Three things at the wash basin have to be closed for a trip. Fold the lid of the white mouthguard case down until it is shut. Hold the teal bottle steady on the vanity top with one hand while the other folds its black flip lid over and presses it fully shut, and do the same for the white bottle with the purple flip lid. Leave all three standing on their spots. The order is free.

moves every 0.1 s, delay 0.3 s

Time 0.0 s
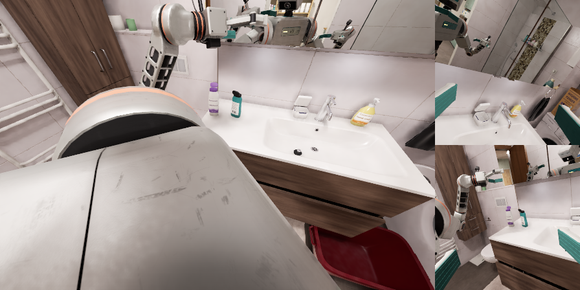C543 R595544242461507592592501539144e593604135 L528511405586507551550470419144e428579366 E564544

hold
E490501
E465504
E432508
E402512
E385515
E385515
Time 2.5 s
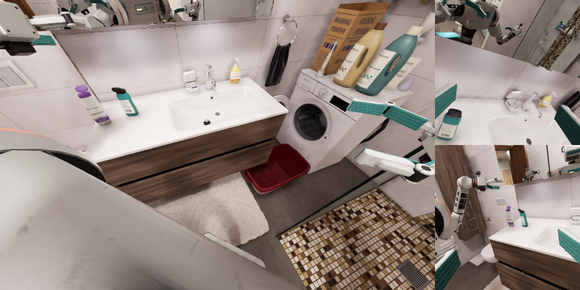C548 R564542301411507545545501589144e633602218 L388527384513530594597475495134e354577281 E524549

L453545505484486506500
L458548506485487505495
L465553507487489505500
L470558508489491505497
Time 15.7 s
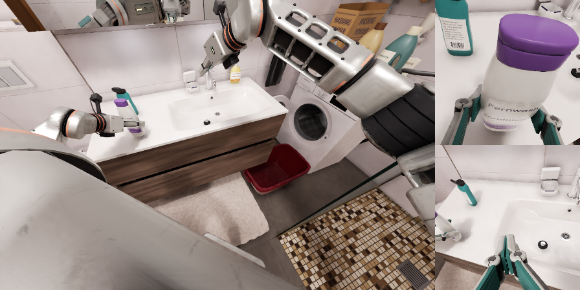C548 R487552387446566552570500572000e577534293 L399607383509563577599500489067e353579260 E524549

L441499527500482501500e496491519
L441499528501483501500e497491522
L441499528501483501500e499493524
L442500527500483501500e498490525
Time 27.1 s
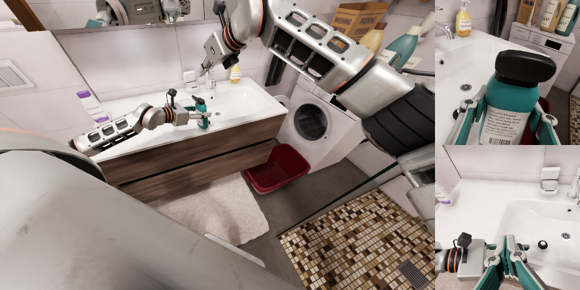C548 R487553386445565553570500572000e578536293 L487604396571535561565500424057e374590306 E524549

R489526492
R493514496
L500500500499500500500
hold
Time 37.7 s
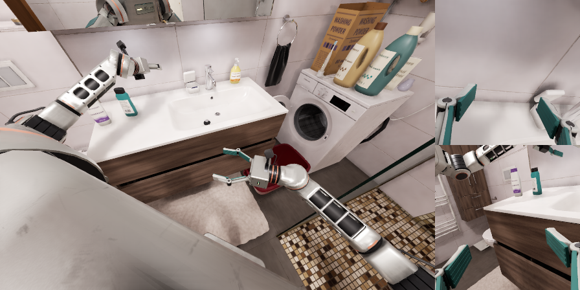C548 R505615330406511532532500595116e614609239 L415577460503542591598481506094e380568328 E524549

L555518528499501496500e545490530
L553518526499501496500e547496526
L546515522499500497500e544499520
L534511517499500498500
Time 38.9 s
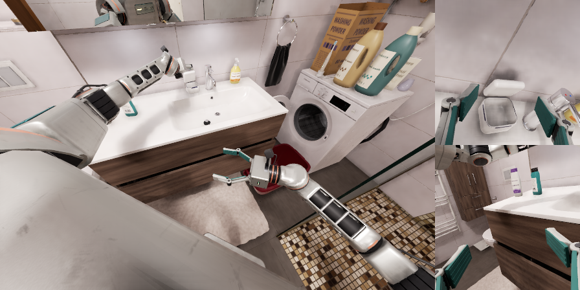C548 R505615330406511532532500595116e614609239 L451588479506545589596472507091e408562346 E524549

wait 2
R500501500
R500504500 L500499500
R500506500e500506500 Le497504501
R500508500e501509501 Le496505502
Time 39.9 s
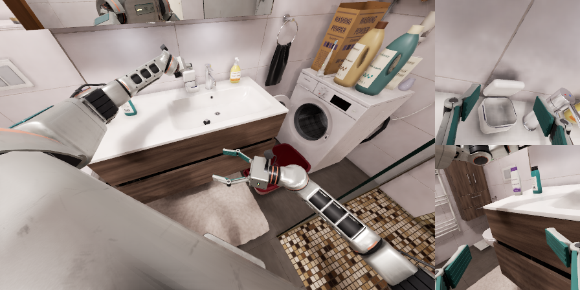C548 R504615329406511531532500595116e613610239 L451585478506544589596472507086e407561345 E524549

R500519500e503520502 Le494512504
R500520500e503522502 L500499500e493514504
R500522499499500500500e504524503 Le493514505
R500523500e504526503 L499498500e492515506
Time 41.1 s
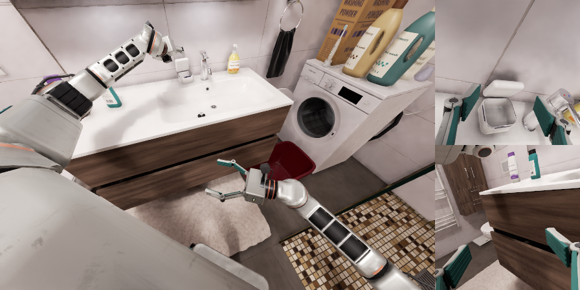C548 R498616314406511531532501595116e611612227 L444560464506544590596472507086e394553337 E524549

R500528499e506531505 Le496519510
R500527499e506532505 Le496520511
R500527500e506532506 Le498520512
R500526501e506532506 L500500501e498520512
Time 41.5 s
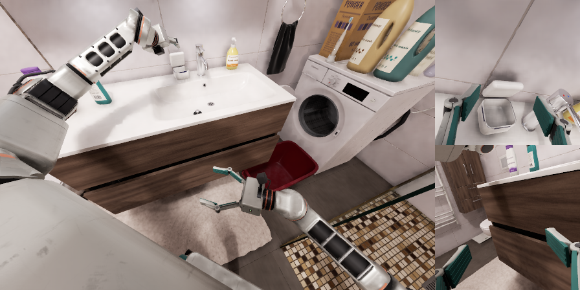C548 R494616306406511531532502595116e609613221 L440550455506544590596472507086e389549332 E524549

R500524500e506532506 L500500501e499520512
R500522500e505532506 Le500520512
R500521500e505532506 L500501500e500520512
R500520501e505532506 Le501520512
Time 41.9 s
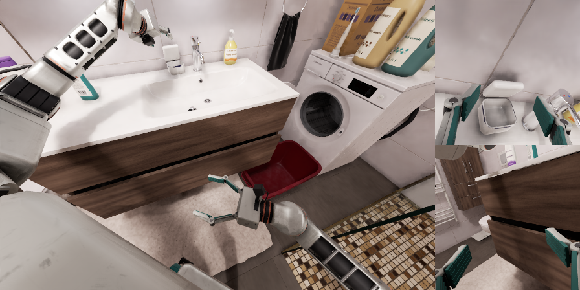C548 R489614297406511531532502595116e607613213 L436539446506544590596472507086e384545327 E524549

R500518500e504531506 L500501500e502519512
R500517500501500500500e503528504 Le502517511
R500515501e501523503 Le502514509
R500512501e500518502 L500500500500500500500e502511507
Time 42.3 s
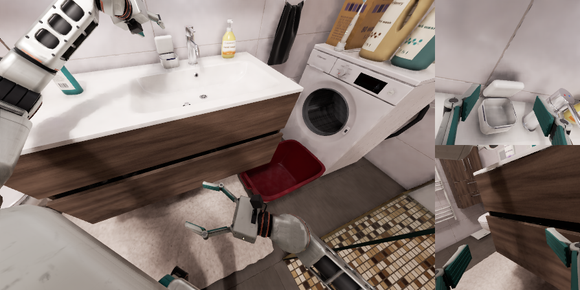C548 R485609288406511531532502595116e605612207 L432528437506544590596472507086e380541323 E524549

R500510500e500515501 Le502509506
R500509500500500500500e500513500 L500503501
R500507500e499510500
R500504501501500500500e499507500 L500503501
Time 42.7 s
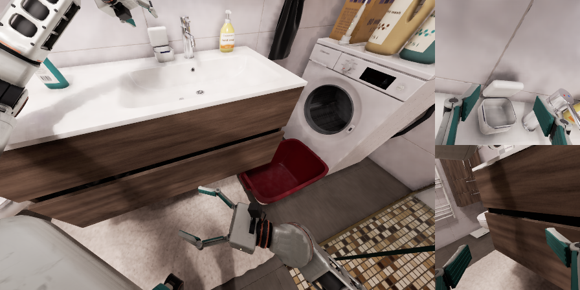C548 R483606283406511531532501595116e603612203 L430520432506544590596472507086e379537321 E524549

Re499503500 L500501500
hold
hold
hold
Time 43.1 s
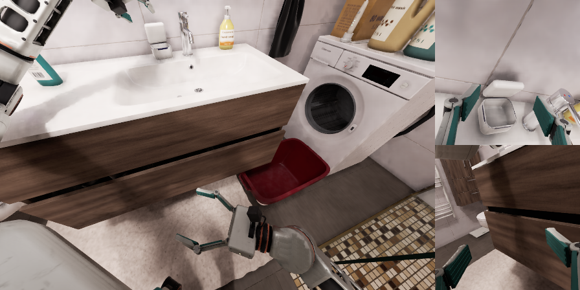C548 R483605281406511531532500595116e602612201 L429517431506544590596472507086e378536320 E524549

hold
L500503506497498502479
L500502512495496504460e514484509
L501501521492492508460e526468514
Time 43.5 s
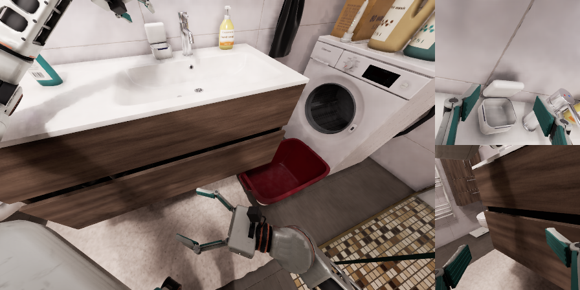C548 R483605282406511531532500595116e602612201 L429517431506544590596472507086e378536320 E524549

R501500500 L499500528490490511460e537457517
R501500500 L498499531490488511460e546455518
L496501531490489511470e551461516
L497505530492490510500e552468514
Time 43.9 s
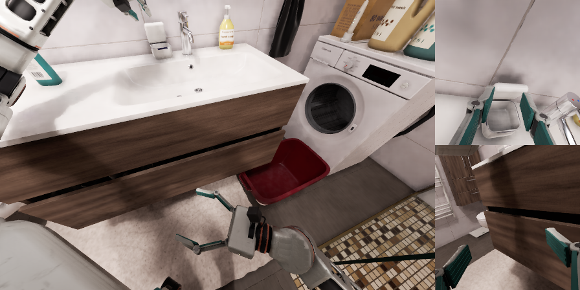C548 R483605282406511532532500595116e602612201 L429518437496551586597481516030e386527324 E524549

L498506528493492508500e554474512
L499506523495493506500e549481508
L499505517497495505500e539487506
Le521493503
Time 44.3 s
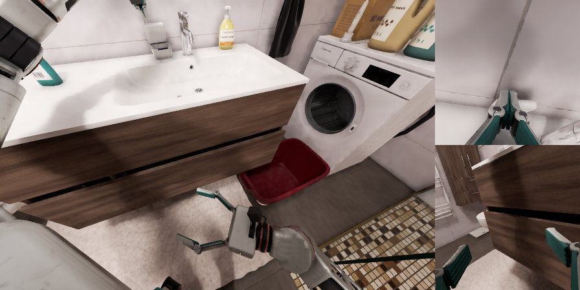C548 R483605281406511532532500595116e602612201 L428519448479559578596495529000e404515329 E524549

hold
L500501501500500500500
hold
L501502501
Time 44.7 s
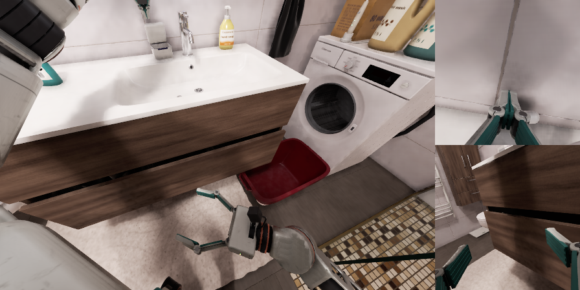C548 R483605282406511532532500595116e602612201 L427520452473560575594500533000e414511330 E524549

hold
hold
L500504500
L500508501
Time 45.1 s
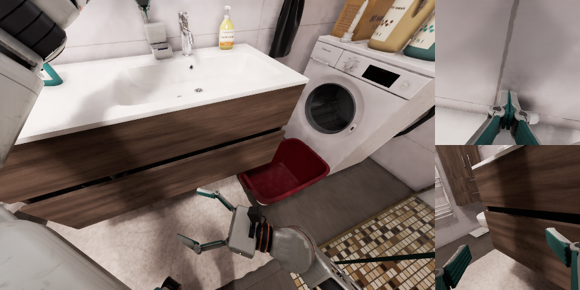C548 R483606282406511531532500595116e603612201 L428520452473561575594500533000e415511331 E524549

L499510502e496501500
L499508501e496499500
L500504499e495498499
L501502497e493497498
L503503492e489497498
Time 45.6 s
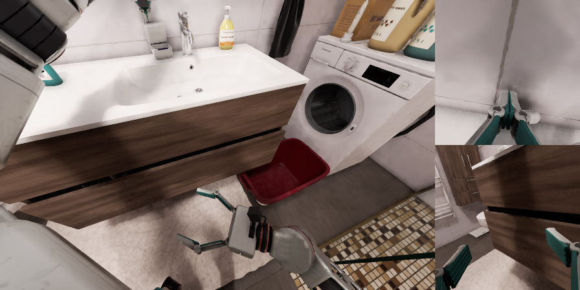C548 R483605281406511531532500595116e602612201 L428523453473561575594500533000e414511331 E524549

L506505488e484498496
L509508483
L510514480
L511521478
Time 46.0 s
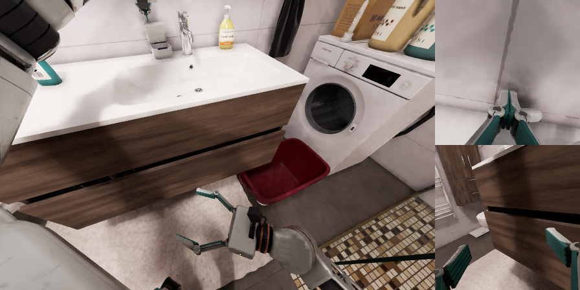C548 R483605281406511531532500595116e602612201 L428524451473560575594500533000e410510329 E524549

L512524478
L510523480
L508521483
L505519488
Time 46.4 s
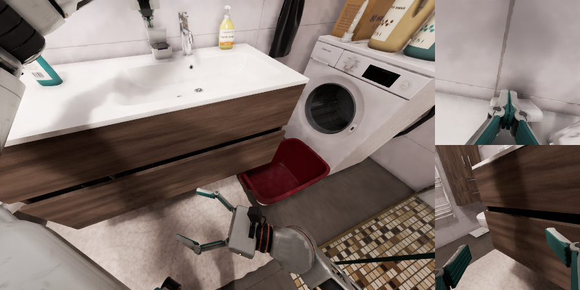C548 R483605281406511531532500595116e602612201 L432529444473560575594500533000e401513328 E524549

L504514493
L503508497
hold
hold
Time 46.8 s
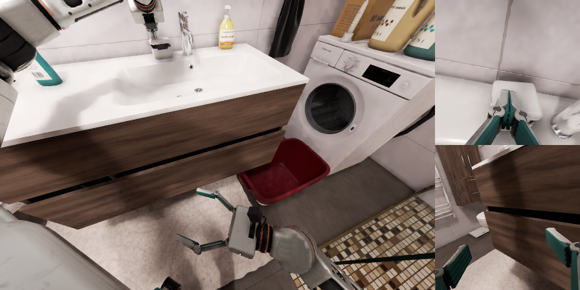C548 R483605281406511531532500595116e602612201 L434536438473560575594500533000e397515327 E524549

hold
L501494498
L501486495500500500514
L502473489
L502463482501501500540
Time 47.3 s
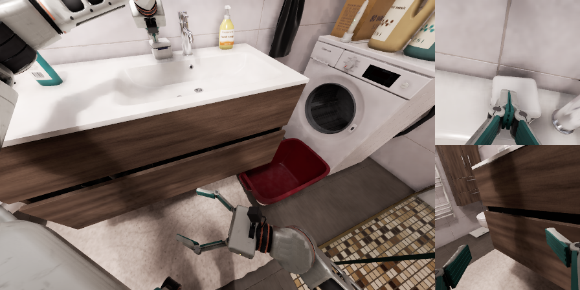C548 R483605281406511531532500595116e602612201 L435537438473561575594500533000e397516327 E524549

L502459473501501501540
L503458466501501501540
L504462463502501501540
L504466464502501501540
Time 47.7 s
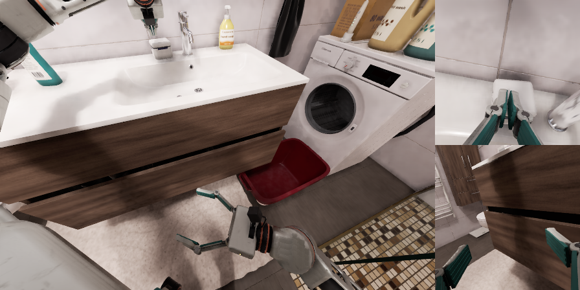C548 R483605281406510531532500595116e602612201 L436528433474560576594500533027e395510325 E524549

L502474471501501501540
L502482479500501500523
L502490489
hold
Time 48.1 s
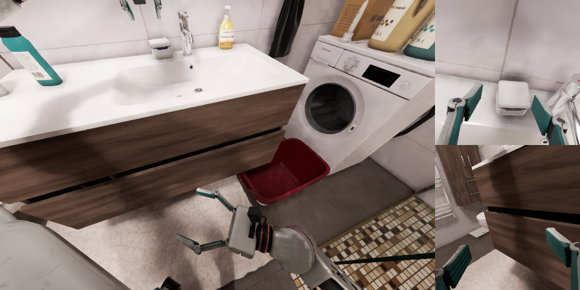C548 R483605281406511531532500595116e602612201 L437514421475558578595500531101e390504321 E524549

hold
L500500500
hold
hold
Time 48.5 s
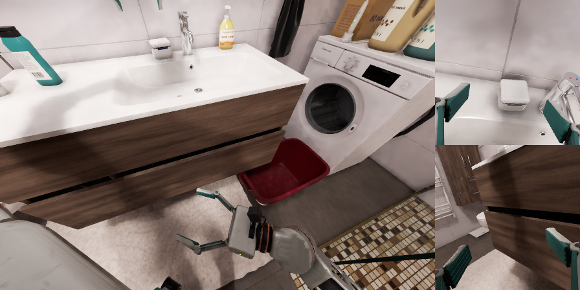C548 R483605281406511531532500595116e602612201 L437511417475558578595500530115e389503320 E524549

hold
hold
hold
hold
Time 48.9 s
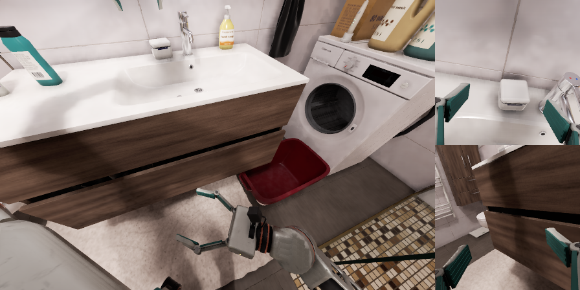C548 R483605281406511531532500595116e602612201 L437511417475558578595500531115e389503320 E524549

hold
hold
hold
hold
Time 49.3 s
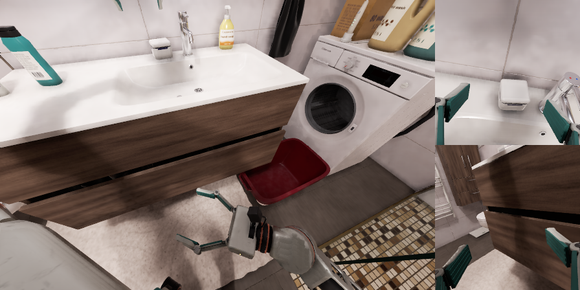C548 R483605281406511531532500595116e602612201 L437511417475558578595500531115e389503320 E524549

done
